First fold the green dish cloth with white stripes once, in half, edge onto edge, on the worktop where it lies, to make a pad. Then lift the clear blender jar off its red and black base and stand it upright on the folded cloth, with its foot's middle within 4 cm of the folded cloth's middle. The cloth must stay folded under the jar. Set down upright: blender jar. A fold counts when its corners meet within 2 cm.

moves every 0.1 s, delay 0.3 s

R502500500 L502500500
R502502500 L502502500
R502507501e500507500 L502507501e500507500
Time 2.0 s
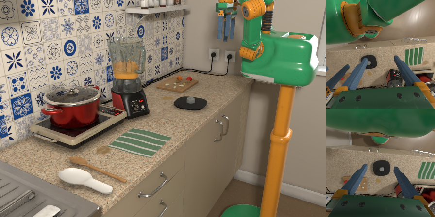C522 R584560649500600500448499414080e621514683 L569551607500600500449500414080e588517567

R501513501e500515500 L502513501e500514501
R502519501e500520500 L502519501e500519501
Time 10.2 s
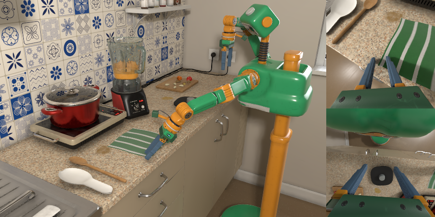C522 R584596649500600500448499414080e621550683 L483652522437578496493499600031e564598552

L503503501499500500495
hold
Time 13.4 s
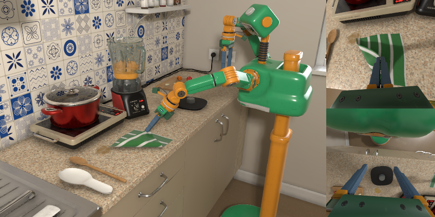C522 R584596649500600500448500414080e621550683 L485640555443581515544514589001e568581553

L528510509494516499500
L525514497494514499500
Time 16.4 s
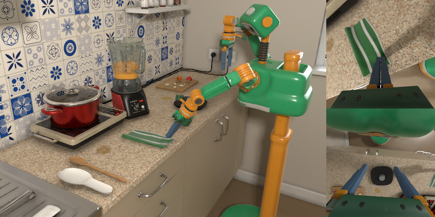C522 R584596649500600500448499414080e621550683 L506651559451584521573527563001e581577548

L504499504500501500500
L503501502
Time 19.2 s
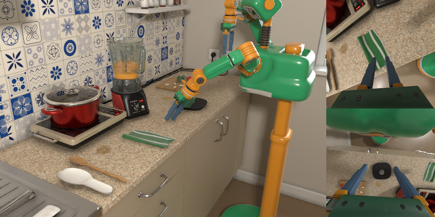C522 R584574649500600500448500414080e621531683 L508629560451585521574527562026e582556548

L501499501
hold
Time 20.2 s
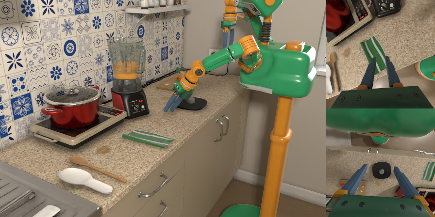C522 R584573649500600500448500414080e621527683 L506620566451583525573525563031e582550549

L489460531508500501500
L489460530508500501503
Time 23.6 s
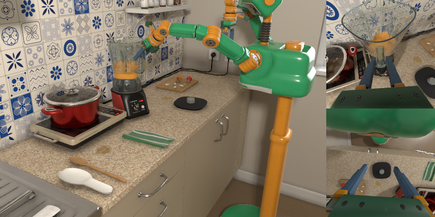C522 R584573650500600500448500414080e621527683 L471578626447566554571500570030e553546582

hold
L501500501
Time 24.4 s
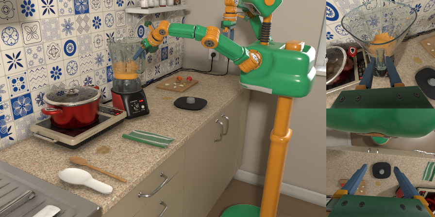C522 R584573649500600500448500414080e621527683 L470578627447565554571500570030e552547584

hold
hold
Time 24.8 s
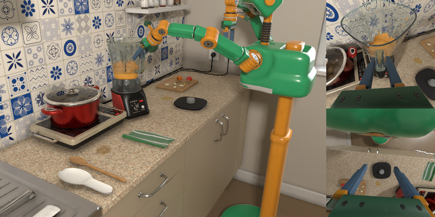C522 R585573649500600500448499414080e621527683 L470578628447565554572500570030e551548586

hold
L503500501500500500470
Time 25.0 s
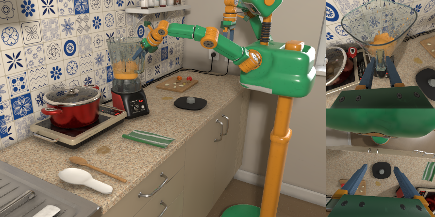C522 R584573650500600500448500414080e621527683 L469578628447565554572500570030e551547585

L502500501
hold
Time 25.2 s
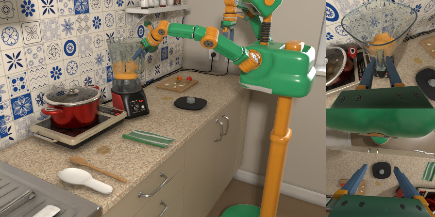C522 R584573649500600500448500414080e621527683 L470578628447565554572500570030e552547585

hold
hold
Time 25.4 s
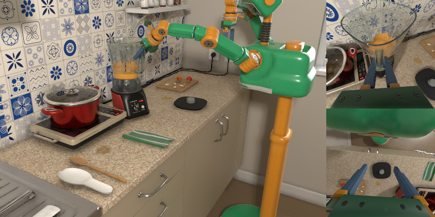C522 R585573649500600500448499414080e621527683 L470578628447565554572500570018e552547585

hold
L501499500
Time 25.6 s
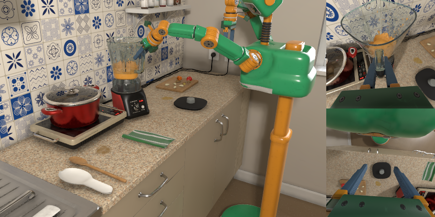C522 R585573649500600500448499414080e621527683 L470578628447565554572500570019e551547585

R501495501e499495500 L501494500e499495501
R501486500e499486500 L501486500e499486501
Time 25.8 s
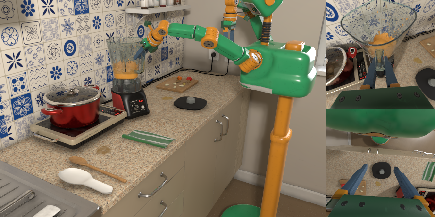C522 R585573649500600500448499414080e621527683 L470578628447565554572500570019e551548585

R503479500e499480499 L502476500e500480501
R505474500e499478498 L505468500e500479502
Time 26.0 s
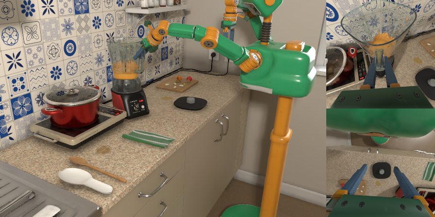C522 R585572650500600500448500414080e621527683 L470578628447565554572500570019e551548585

R508473499e498479497 L507466499e500479500
R508476499e497480498 L507466499e500480499
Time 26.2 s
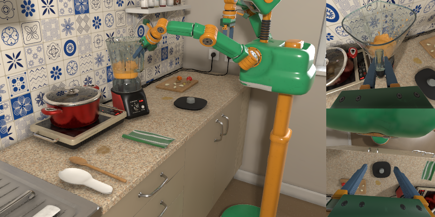C522 R583569650500600500448500414080e621524683 L469576628449567554572499570019e551545586

R505481500e496481500 L505472500e499482497
R502486501e495481501 L502480502e499482495
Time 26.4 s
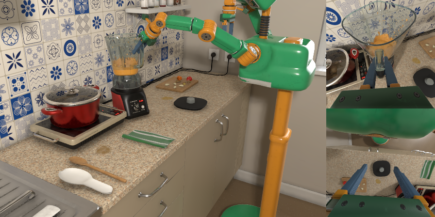C522 R583563650500600499448500414080e621519683 L469570628449568552572500570019e551540587

hold
hold
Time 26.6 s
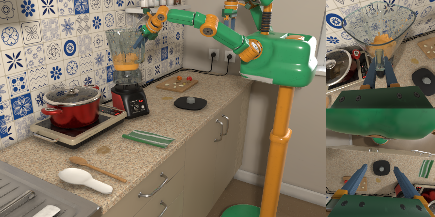C522 R585558649500600500449500414080e621515683 L470564627449568552571500570019e551535587

R503500501
L504493500504500504500
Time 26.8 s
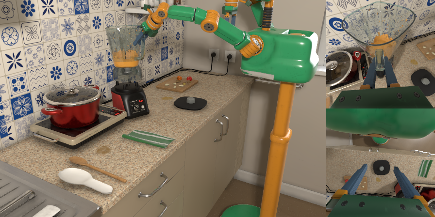C522 R584555649500600500448500414080e621510683 L470561627448567553571500570019e551530586

L505493500504500505500
L506494497
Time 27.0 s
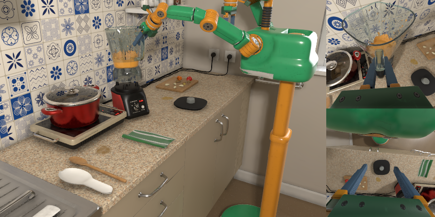C522 R584555650500600500448500414080e621509683 L469562628449568552572500570019e551530586

L511496487503499502500
L515497476503497503500
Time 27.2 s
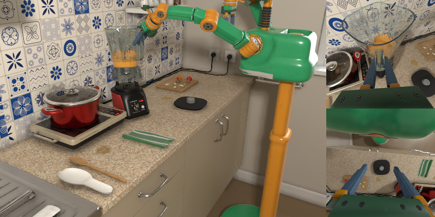C522 R584555650500600500448500414080e621510683 L469561628448566553571500570019e552529586

L520498465503496503500
L526499457503497502500
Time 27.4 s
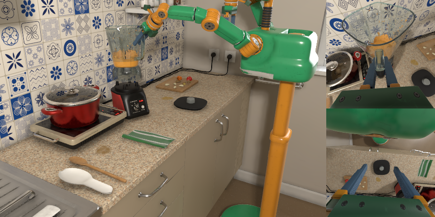C522 R584555649500600500448500414080e621509683 L470561626448567553571500570019e552529584

L528500455504497503500
L527500457504496503500
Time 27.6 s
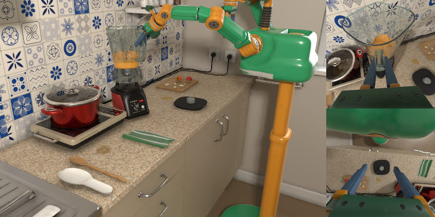C522 R584555650500600499448499414080e621510683 L472561620445566552569501572019e556527578

L525503459503496502500
L524507460502497502500
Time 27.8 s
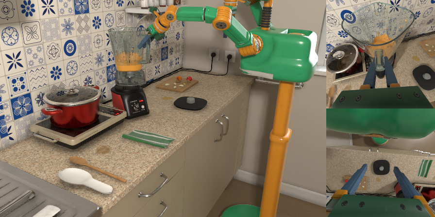C522 R584555649500600499448500414080e621510683 L477562609444565550567500575019e561526570

L522512461502497503500
L521516462502497503500
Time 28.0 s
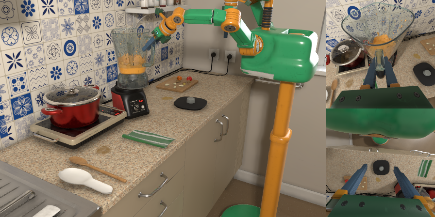C522 R584555649500600500448500414080e621510683 L483562598441564549564499577019e568527562

L520521463502497502500
L520525465501497502500
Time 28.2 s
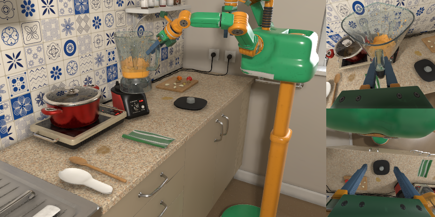C522 R584555649500600499448499414080e621510684 L487565589440564548562499578019e573529556

L519527466501496502500
L518528467501497501500
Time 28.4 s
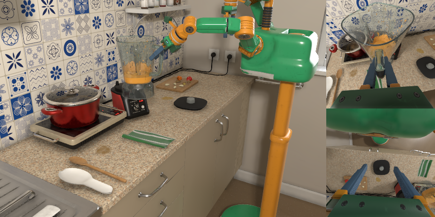C522 R584555649500600499448499414080e621510684 L491569580438563547560499580019e579532551

L518528467501497501500
L517528467
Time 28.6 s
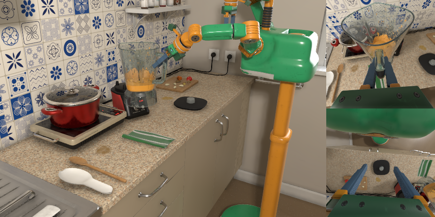C522 R584555649500600499448500414080e621510684 L494576572436562545557499582019e583536548

L517527468501496502500
L516527473
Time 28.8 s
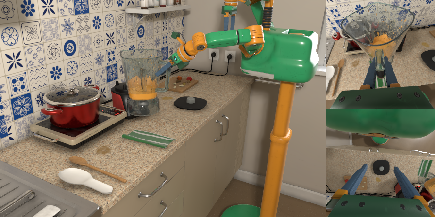C522 R584555649500600499448499414080e621510684 L497583564436563544556498583019e586539545

L512524480500498502500
L508520490
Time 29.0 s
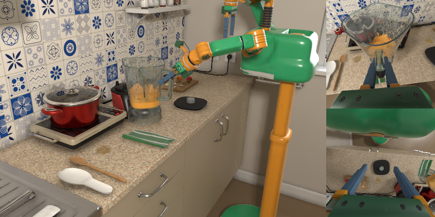C522 R584555649500600499448499414080e621510684 L500590556435563543554499584019e588543544

L505517498501499502500
L504515502
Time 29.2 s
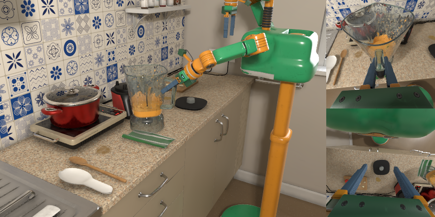C522 R584555649500600500448500414080e621510684 L502597550434563541552498585019e589546543

L504507502
hold
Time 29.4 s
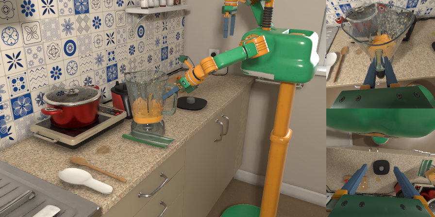C522 R584555649500600500448500414080e621510684 L503602548434564540551499586019e589548542

hold
hold
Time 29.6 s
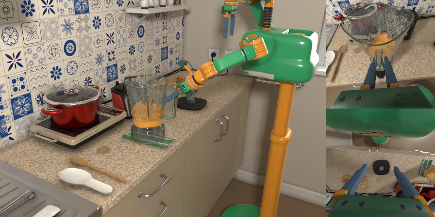C522 R584555649500600500448500414080e621510684 L503606548434564540551499586019e589550542

hold
hold
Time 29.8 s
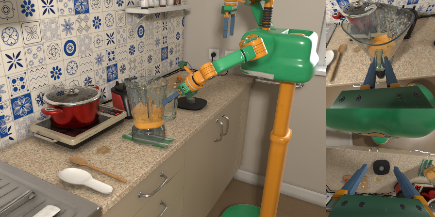C522 R584555649500600500448500414080e621510684 L503606548435564540551499586019e588550542

L502496502
L502498503
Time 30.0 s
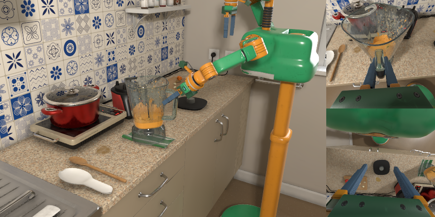C522 R584555649500600500448500414080e621510684 L504606548435564540551499586019e588550542

L503499503
L504500503
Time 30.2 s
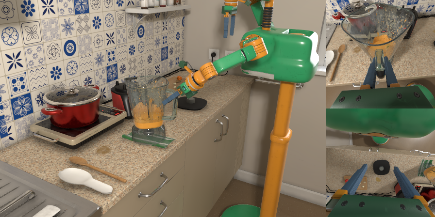C522 R584555649500600500448500414080e621510684 L503606548435564540551499586019e588550542

L504500502
L504501502
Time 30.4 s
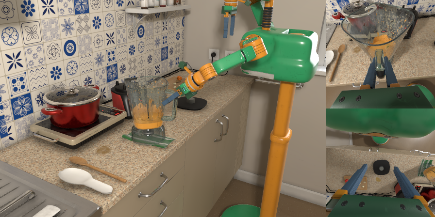C522 R584555649500600500448500414080e621510684 L503607549434564540551499586019e588551542

L503501502
L503502503
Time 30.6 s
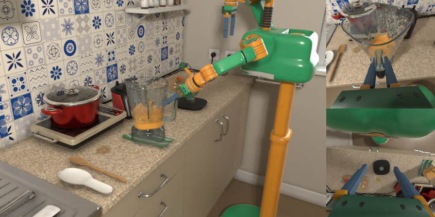C522 R584555649500600500448500414080e621510684 L504608549434563540551499586019e588551542

L502504503
L501497501501500501500
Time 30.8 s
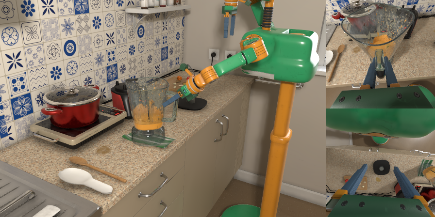C522 R584555649500600500448500414080e621510684 L504609549433563540551499586019e589552542

L501497501
hold
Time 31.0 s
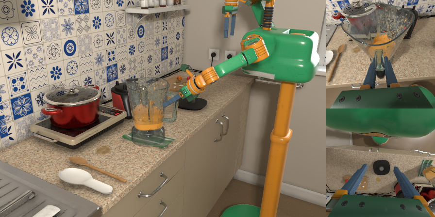C522 R585555649500600500448499414080e621510684 L504609549432562540551500586019e589552542

hold
hold
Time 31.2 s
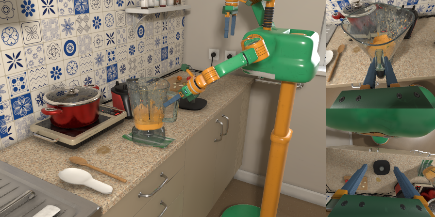C522 R585555649500600500448499414080e621510683 L504609549433563540551499586019e588553542

hold
L503497501
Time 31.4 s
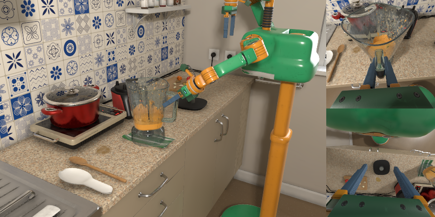C522 R584555649500600500448500414080e621510683 L504609549433562540551499586019e589552542

hold
hold
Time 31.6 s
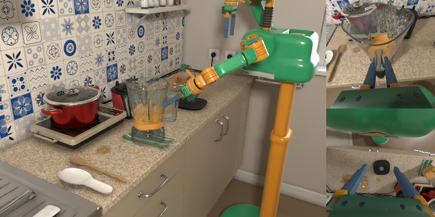C522 R584555649500600500448500414080e621510683 L504609549433562540551499586019e589552542

hold
L502499501500500500511
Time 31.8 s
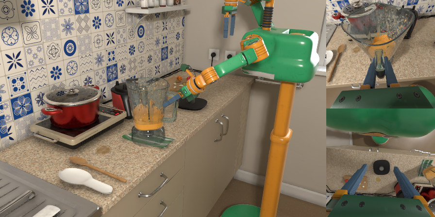C522 R584555649500600500448500414080e621510683 L504609549433562540551499586019e589552542

L501499502
L501500502500501500500
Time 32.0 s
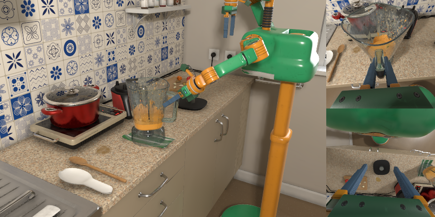C522 R584555649500600500448500414080e621510683 L504609549433562540551499586019e589552541

hold
L501500501500500500516
